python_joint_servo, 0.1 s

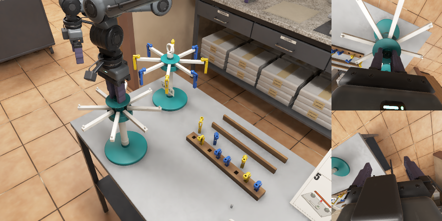R joints 29 -2 -4 75 -1 -98 4, 608 -210 1024, 9 0 -100, 0 -100 0, 94. L joints 93 25 -115 83 -66 5 -6, 536 169 1063, 0 0 -100, 44 -90 0, 26. Torso joints 697. Base. Camera 643 820 1594, -28 -68 -68, -92 39 0
right.servo_j([0.503, -0.026, -0.064, 1.303, -0.010, -1.713, 0.077])
right.gripper.move(0.094)
left.servo_j([1.617, 0.437, -2.014, 1.446, -1.156, 0.096, -0.099])
left.gripper.move(0.026)
torso.move(0.697)
base.move(0.000, 0.000, 0.000)

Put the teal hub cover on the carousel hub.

left.servo_j([1.608, 0.435, -2.017, 1.441, -1.150, 0.090, -0.100])
left.gripper.move(0.000)
